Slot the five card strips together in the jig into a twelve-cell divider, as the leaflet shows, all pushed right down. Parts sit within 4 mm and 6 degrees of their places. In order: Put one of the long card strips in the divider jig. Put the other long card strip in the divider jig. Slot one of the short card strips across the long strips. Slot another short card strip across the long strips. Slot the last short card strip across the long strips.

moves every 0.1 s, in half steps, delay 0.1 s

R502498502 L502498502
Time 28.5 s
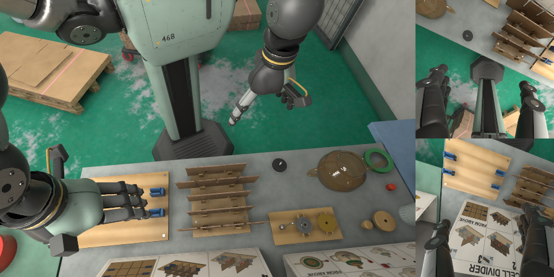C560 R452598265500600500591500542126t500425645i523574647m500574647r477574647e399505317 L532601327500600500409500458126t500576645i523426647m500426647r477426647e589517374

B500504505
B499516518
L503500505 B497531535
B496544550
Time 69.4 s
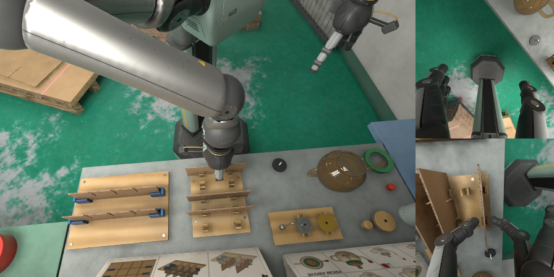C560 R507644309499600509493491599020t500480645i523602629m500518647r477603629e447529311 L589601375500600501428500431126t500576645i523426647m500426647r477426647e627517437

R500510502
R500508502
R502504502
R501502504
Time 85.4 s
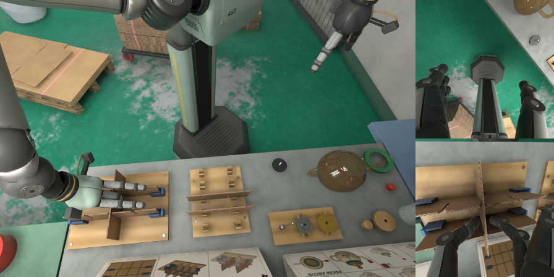C560 R433645284522598502597478507017t500482645i523601631m500516646r477600632e403536347 L589601375500600501428500431126t500576645i523426647m500426647r477426647e628517437

R500480502
R502478502
R502476502500498500500
R502474502500496502500
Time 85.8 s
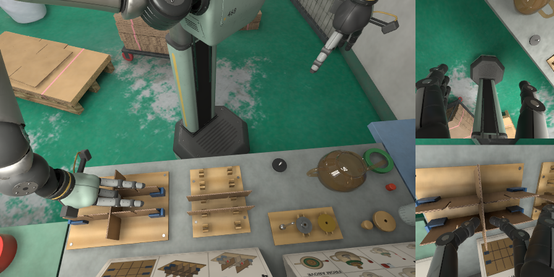C560 R433641284522598502597478507017t500482645i523601631m500516646r477600632e403534349 L589601375500600501428500431126t500576645i523426647m500426647r477426647e628517437

R505474503500490502500
R514472503498484500500
R521474505498480500500
R532476505500478502500
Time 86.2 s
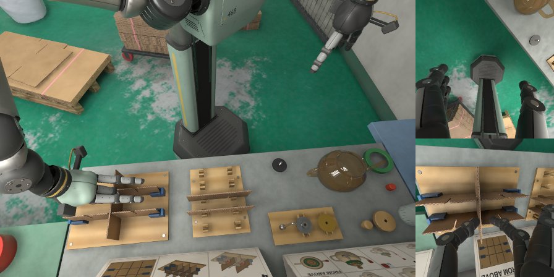C560 R434636284521598503597479514017t500482645i523601631m500516646r477600632e404531349 L589601375500600501428500431126t500576645i523426647m500426647r477426647e628517437

R546482506500474502500
R556490506498472502500
R562494506498470502500
R564496508498470502500
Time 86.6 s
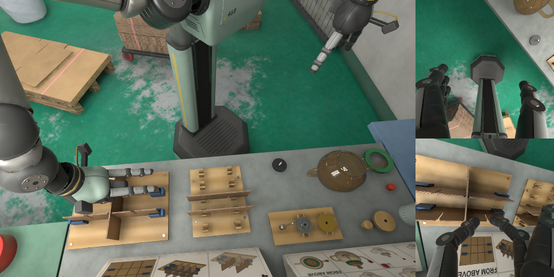C560 R444632285519598505593480532017t500482645i523601631m500516646r477600632e406530346 L589601375500600501428500431126t500576645i523426647m500426647r477426647e627517437

R566498506498468500500
R566500506500468500500
R568500507498466502500
R568498507498466502500
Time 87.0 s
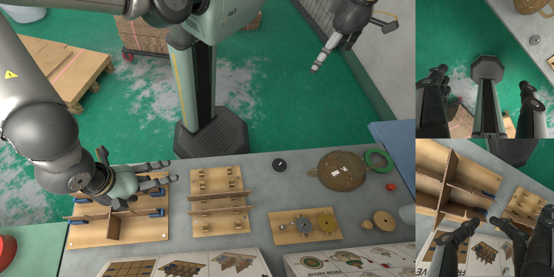C560 R458632285516598509582482554017t500482645i523601631m500516646r477600632e409532339 L589601375500600501428500431126t500576645i523426647m500426647r477426647e627517437

R569498505498464502500
R569498505498464502500e527528451
R568498507498466502500e539510451
R570500509498466502500e551490454
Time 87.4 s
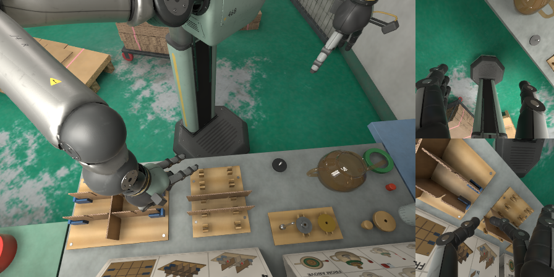C560 R473632286512599511565484575017t500482645i523601631m500516646r477600632e414538329 L589601375500600501428500431126t500576645i523426647m500426647r477426647e627517437

R568500507498466502500e555486457
R566498506498464502500e558484460
R564498506498466500500
R566498506498466500500
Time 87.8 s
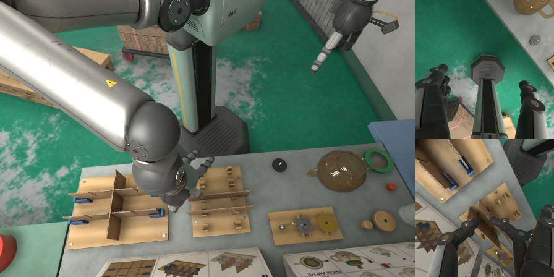C560 R488632287507599512543486589017t500482645i523601631m500516646r477600632e426535320 L589601375500600501428500431126t500576645i523426647m500426647r477426647e627517437

R564498506498468500500
R562500508498470500500
R552506507498472502500
R538514504498474502500
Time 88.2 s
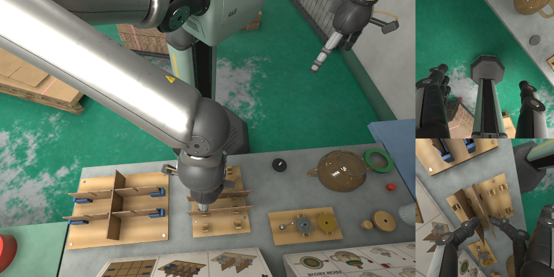C560 R502633288504599512520487597017t500482645i523601631m500516646r477600632e441528314 L589601375500600501428500431126t500576645i523426647m500426647r477426647e627517437

R524520503498474500500
R512524503498476500500
R505524503498480500500
R501520504500484500500
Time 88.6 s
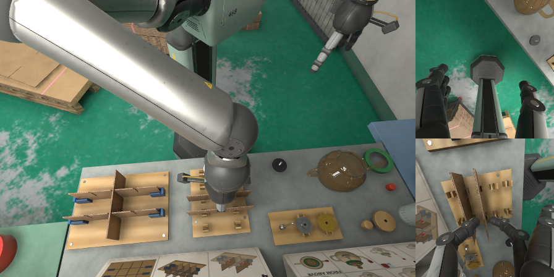C560 R508638288500599511500489599017t500482645i523601631m500516646r477600632e450526310 L589601375500600501428500431126t500576645i523426647m500426647r477426647e627517437

R501520504500490500500
R500520502
R500516502
R499514504
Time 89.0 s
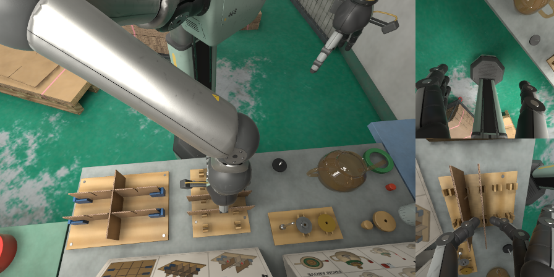C560 R508643288499599511493489599017t500482645i523601631m500516646r477600632e453528309 L589601375500600501428500431126t500576645i523426647m500426647r477426647e627517437

R499512504
R500510502
R500508502
R502506502
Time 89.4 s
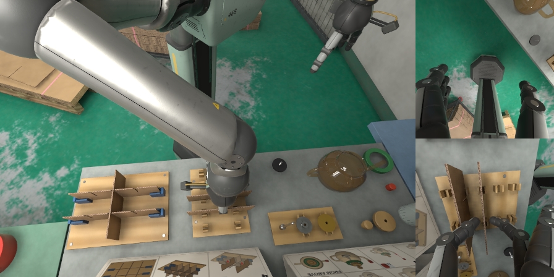C560 R508646288499599511493489599017t500482645i523601631m500516646r477600632e454529308 L588601375500600501428500431126t500576645i523426647m500426647r477426647e627517437

R502504502
hold
hold
R499498504
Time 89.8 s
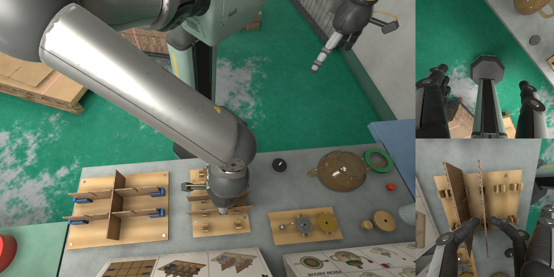C560 R508647288499599511493489599017t500482645i523601631m500516646r477600632e454530307 L589601375500600501428500431126t500576645i523426647m500426647r477426647e627517437

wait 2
R500498502t500502500i500502498m500499500r500503498
Rt500505500m500496500
Rm500496500
Rt500505500m500496500
Rt500505500m500496500
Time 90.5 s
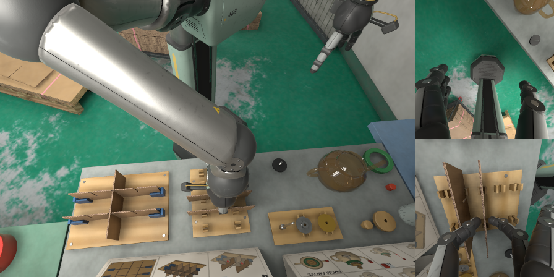C560 R508647288499599511493489599011t500485645i523600631m500514646r477602630e454530307 L589601375500600501428500431126t500576645i523426647m500426647r477426647e627517437

Rt500505500m500496500
Rt500505500m500495500
Rt500505500m500495500
Rt500502500m500498500
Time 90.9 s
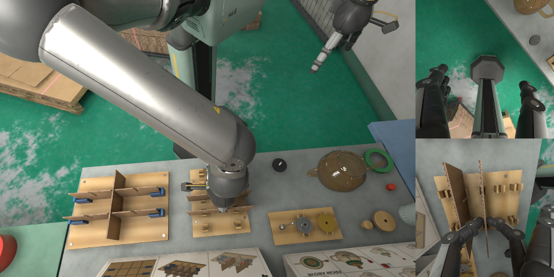C560 R508647288499599511493489599002t500490645i523600631m500509647r477602629e454530307 L589601375500600501428500431126t500576645i523426647m500426647r477426647e627517437

Rt500505497i500501499m500492496r500498501
Rt500511494i500498501m500483491r500494505
Rt500515492i500495504m500477487r500494505
Ri500494505r500494505
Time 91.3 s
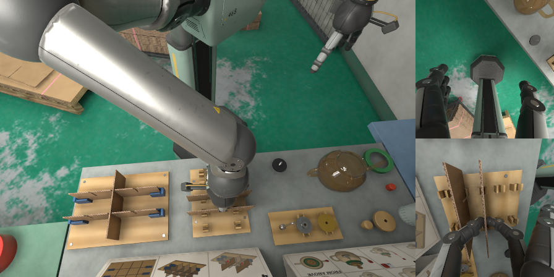C560 R508647288499599511493489599000t500492645i523599633m500508646r477600631e454530307 L589601375500600501428500431126t500576645i523426647m500426647r477426647e627517437

Ri500495503r500494505
Ri500497502r500493505
R500494502i500498501r500493504
R500492502i500494503r500493504
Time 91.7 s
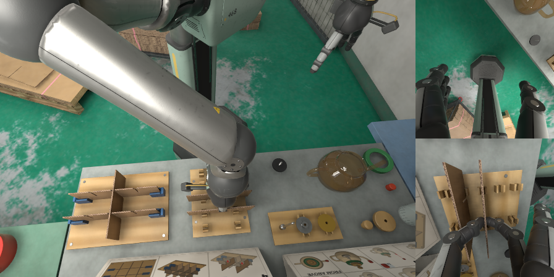C560 R508647288499599511493489599000t500492644i523590639m500507646r477593637e454530307 L589601375500600501428500431126t500576645i523426647m500426647r477426647e627517437

R499490504r500493504
R499488504i500494503r500493504
R500486502i500494503r500493504
R500486502i500494503r500493503
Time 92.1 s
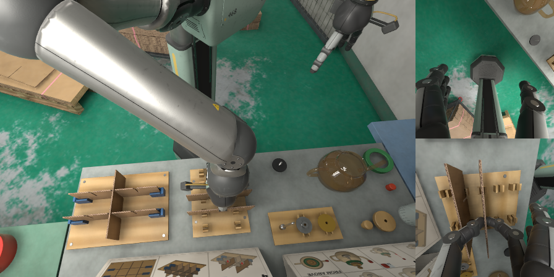C560 R508646288499599511493489599000t500492644i523584642m500507646r477584642e454529308 L589601375500600501428500431126t500576645i523426647m500426647r477426647e627517437

R500484502
R500480502
R499478504
R499476504
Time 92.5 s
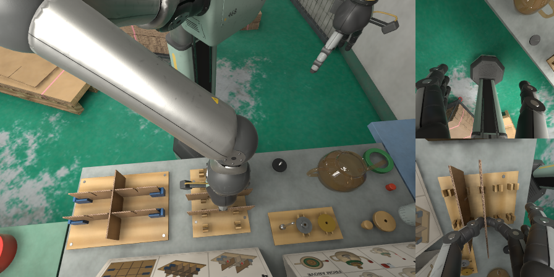C560 R508642288499599511493489599000t500492644i523579645m500507646r477577645e453528309 L589601375500600501428500431126t500576645i523426647m500426647r477426647e627517437

R499474504
R499474504
R501472504
R502470502
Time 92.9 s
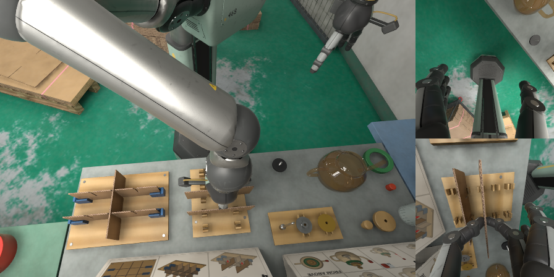C560 R508637288499599511493489599000t500492644i523579645m500507646r477577645e451525311 L589601375500600501428500431126t500576645i523426647m500426647r477426647e627517437

R500470502
R500470502
R499468504
R499466504
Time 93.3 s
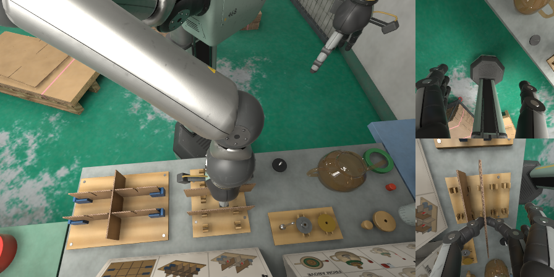C560 R508631288499599511493489599000t500492644i523579645m500507646r477577645e450523313 L589601375500600501428500431126t500576645i523426647m500426647r477426647e627517437

R497466503
R491464502500506500500
R481464502500512500500
R469468501500514500500
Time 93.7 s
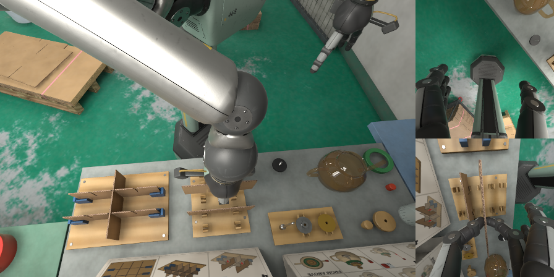C560 R507624288499599511495489599000t500492644i523579645m500507646r477577645e448520315 L589601375500600501428500431126t500576645i523426647m500426647r477426647e627517437

R455474500500518500500
R443480498500520500500
R433486497500520500500
R429494499500522502500e451506526
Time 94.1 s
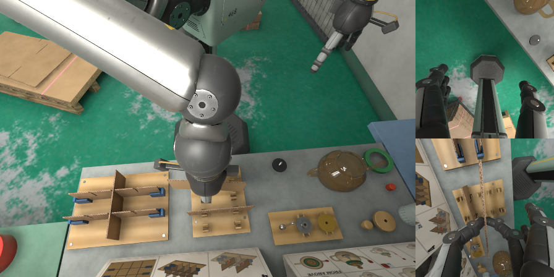C560 R498618288501599511508489599000t500492644i523579645m500507646r477577645e438521320 L588601375500600501428500431126t500576645i523426647m500426647r477426647e627517437

R429498499500524502500e456500531
R427498498500526502500e456506531
R426498500500528500500e462498535
R426498500500528500500e471484539
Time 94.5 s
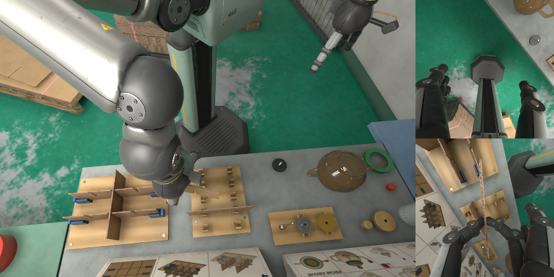C560 R482618287503599511526489596000t500492644i523579645m500507646r477577645e426523327 L589601375500600501428500431126t500576645i523426647m500426647r477426647e627517437

R427498498500528502500e475486538
R427498498500530502500
R429496499500530500500
R429496499500530500500
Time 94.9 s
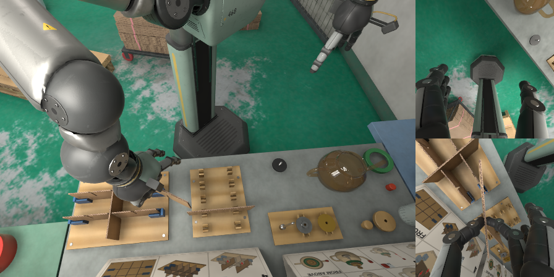C560 R466618286506599510546489588000t500492644i523579645m500507646r477577645e419521336 L589601375500600501428500431126t500576645i523426647m500426647r477426647e627517437

R431498497500530500500
R433500497500530502500
R435500498502530502500
R436498500502530500500
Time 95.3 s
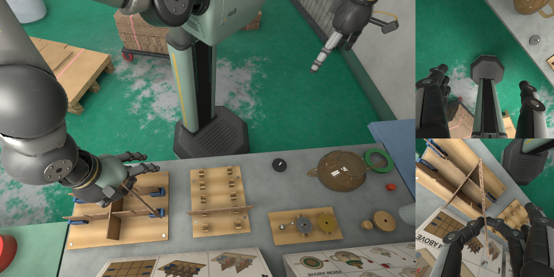C560 R451618285508599508565488575000t500492644i523579645m500507646r477577645e414521343 L588601375500600501428500431126t500576645i523426647m500426647r477426647e627517437

R436496500500532500500
R439498499500530502500
R443498500500530502500
R445498500500530500500
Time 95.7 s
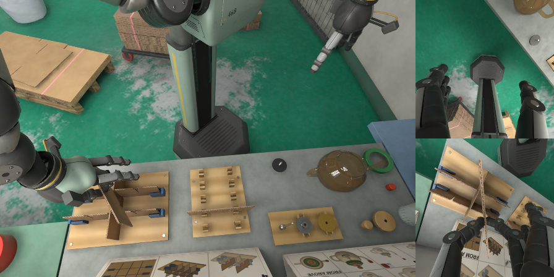C560 R437618284510599507581488558000t500492644i523579645m500507646r477577645e411521348 L588601375500600501428500431126t500576645i523426647m500426647r477426647e628517437

R449496499500528500500
R451496499500526502500
R455498500500526502500
R461504500500526500500
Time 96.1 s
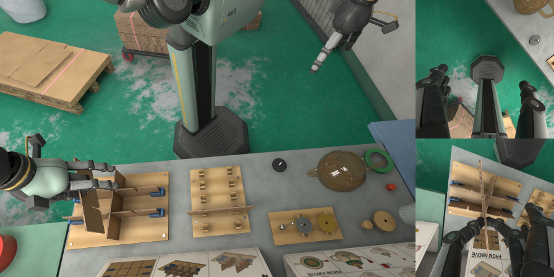C560 R425618283511599505591488539000t500492644i523579645m500507646r477577645e409522352 L588601375500600501428500431126t500576645i523426647m500426647r477426647e628517437

R471508500498524500500
R481512502498522500500
R489512504500520500500
R495510503500518500500
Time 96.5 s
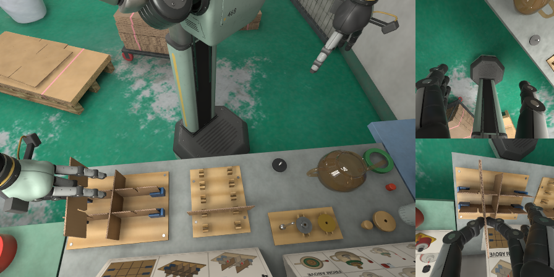C560 R418620283512599502597487521000t500492644i523579645m500507646r477577645e406524354 L588601375500600501428500431126t500576645i523426647m500426647r477426647e628517437

R497510503500516500500
R499508504500512500500
R499506504500510500500
R499504504
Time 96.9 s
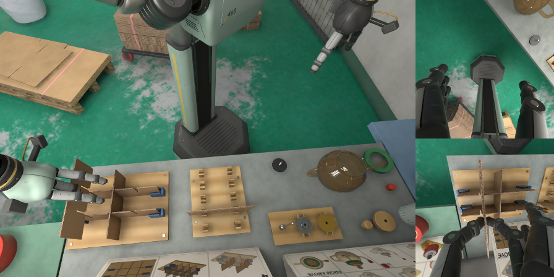C560 R418623283513599501599487509000t500492644i523579645m500507646r477577645e405526354 L589601375500600501428500431126t500576645i523426647m500426647r477426647e628517437

hold
hold
hold
R500500502500500502500
hold
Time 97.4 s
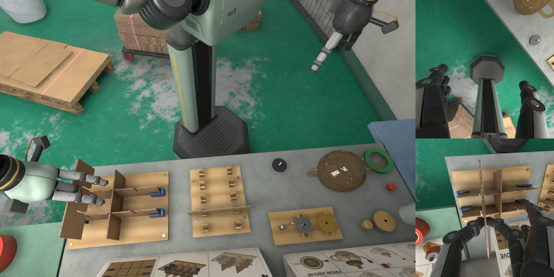C560 R418623283513599501599487507000t500492644i523579645m500507646r477577645e404526354 L589601375500600501428500431126t500576645i523426647m500426647r477426647e628517437

R500502500500500502500
R500506500502500502500
R498506500501500504500
R498506502
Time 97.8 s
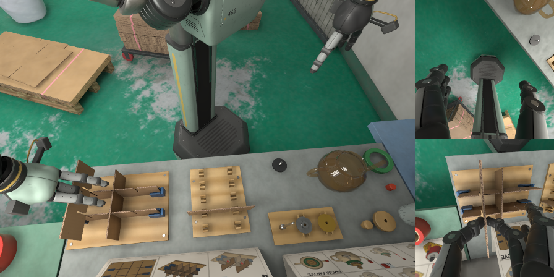C560 R417625283511599501599489507000t500492644i523579645m500507646r477577645e405527353 L589601375500600501428500431126t500576645i523426647m500426647r477426647e628517437

R499504504500500502500
R500502502500500502500
R500502502
R502504502
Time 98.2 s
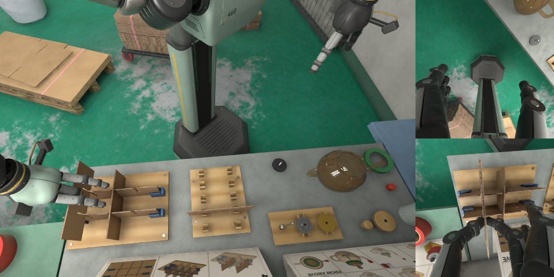C560 R417626282509600501599491507000t500492644i523579645m500507646r477577645e405527352 L588601375500600501428500431126t500576645i523426647m500426647r477426647e628517437

R502506502
R499508504
R499508504
R500508502
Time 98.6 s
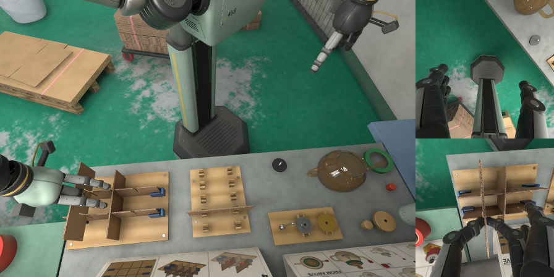C560 R417628282509600502599491507000t500492644i523579645m500507646r477577645e405528352 L589601375500600501428500431126t500576645i523426647m500426647r477426647e628517437

R500508502
R500508502
R499508504
R501508504
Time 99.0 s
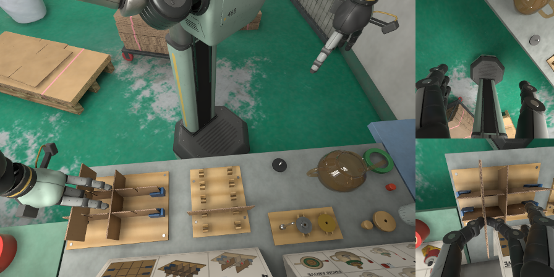C560 R417630282509600502599491507000t500492644i523579645m500507646r477577645e405529351 L589601375500600501428500431126t500576645i523426647m500426647r477426647e628517437

R502508502
R500508502
R500506502
hold
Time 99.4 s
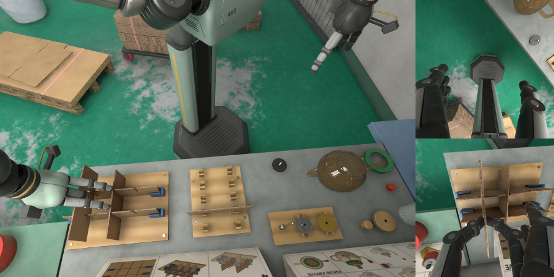C560 R417632282509600502599491507000t500492644i523579645m500507646r477577645e404530350 L589601375500600501428500431126t500576645i523426647m500426647r477426647e628517437

hold
hold
R499500504
R499506504
R502508502
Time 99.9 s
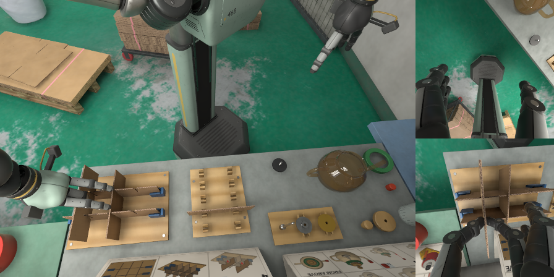C560 R417633282509600501599491507000t500492644i523579645m500507646r477577645e404530350 L589601375500600501428500431126t500576645i523426647m500426647r477426647e628517437

R502508502
R500510502
R499510504
R499510504
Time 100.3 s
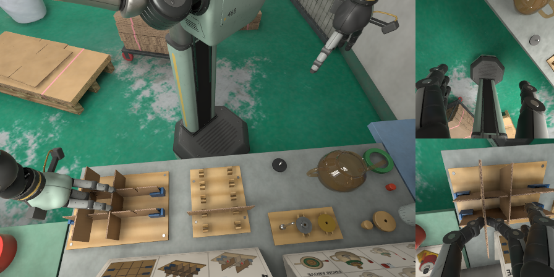C560 R417636282509600502599491507000t500492644i523579645m500507646r477577645e404531350 L589601375500600501428500431126t500576645i523426647m500426647r477426647e628517437

R502510502
R500510502
R500510502
R500510502
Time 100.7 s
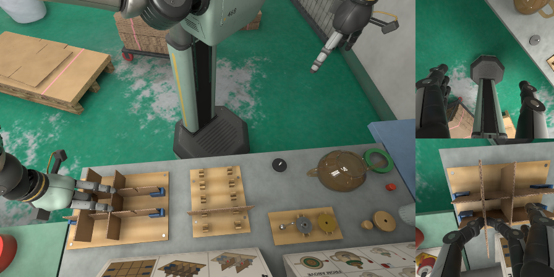C560 R417639282509600502599491507000t500492644i523579645m500507646r477577645e404532349 L589601375500600501428500431126t500576645i523426647m500426647r477426647e628517437

R500512502500500498500
R499512504501500496500
R499512504499500494500
R499514504500500492500
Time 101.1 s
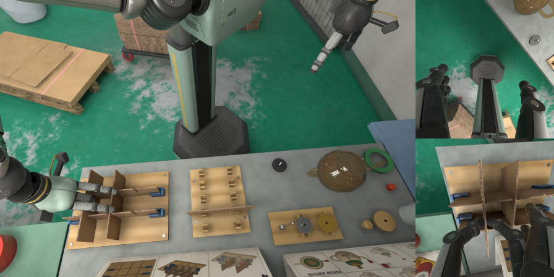C560 R417642282511599502599489507000t500492644i523579645m500507646r477577645e404534348 L589601375500600501428500431126t500576645i523426647m500426647r477426647e628517437

R498514502500500492500
R498512502500500492500
R500510502499500494500
R499508504501500496500
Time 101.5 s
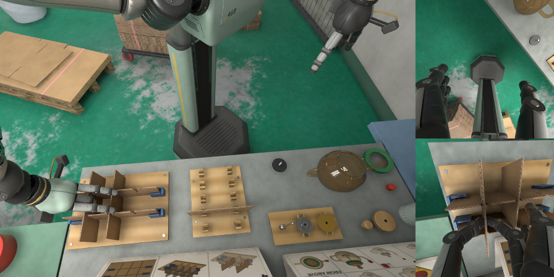C560 R417645282517599502598483506000t500493644i523579645m500507646r477577645e403536348 L588601375500600501428500431126t500576645i523426647m500426647r477426647e628517437

R499508504
R500506502
R500504502
R500504502
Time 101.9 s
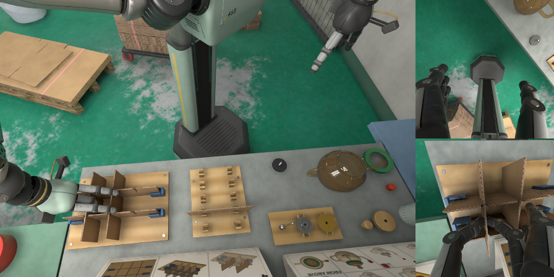C560 R417646282518598503598482507000t500493644i523579645m500507646r477578644e403537347 L589601375500600501428500431126t500576645i523426647m500426647r477426647e628517437

hold
R500504500
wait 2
Rt500507497m500488494r500499501
Rt500500501m500499500r500500501
Rt500499500m500501500r500499500
Rt500499500r500500499
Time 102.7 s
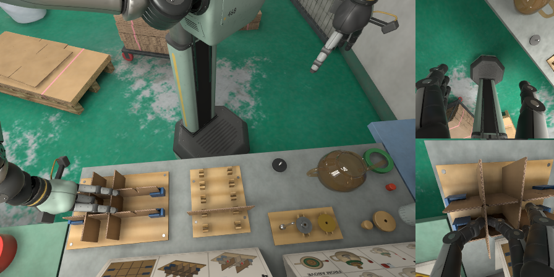C560 R416647282519598502598481507000t500492644i523579645m500509646r477580644e403537347 L589601375500600501428500431126t500576645i523426647m500426647r477426647e627517437

Rt500499499
Rt500498500i500502499m500500499r500501500
Rt500494500i500503499m500504500
Rt500491501i500513493m500507500r500510495
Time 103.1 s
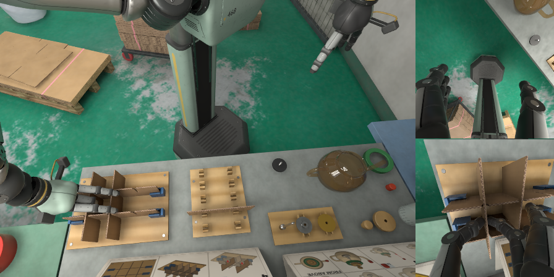C560 R416647282519598502598481507002t500491644i523579644m500511646r477581643e403537347 L588601375500600501428500431126t500576645i523426647m500426647r477426647e627517437

Ri500514492m500507500r500514492
Ri500513491m500503500r500515491
Ri500511492r500515489
Ri500509493r500509493
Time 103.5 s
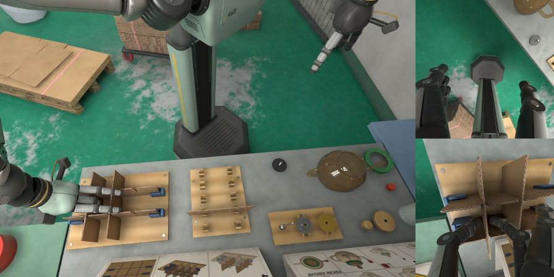C560 R417648282518598503598482506016t500483645i523594636m500517646r477596635e403537347 L589601374500600501428500431126t500576645i523426647m500426647r477426647e628517437

Ri500506495
Ri500503497
hold
Ri500504497
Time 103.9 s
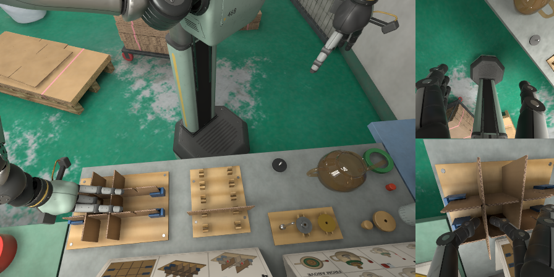C560 R417647282518598503598482506017t500482645i523600632m500516646r477603629e403537347 L589601375500600501428500431126t500576645i523426647m500426647r477426647e628517437

hold
Ri500503497
R501496504i500501499
R501494504
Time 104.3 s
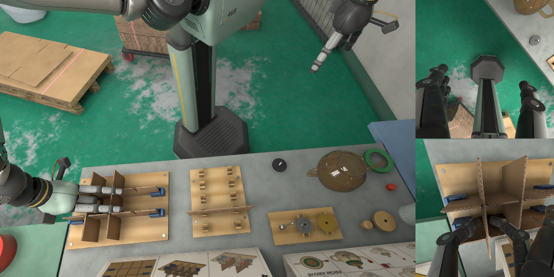C560 R417647282518598503598482506017t500482645i523603629m500516646r477603629e403537347 L589601375500600501428500431126t500576645i523426647m500426647r477426647e628517437

R500490502
R500488502
R499486504
R499484504
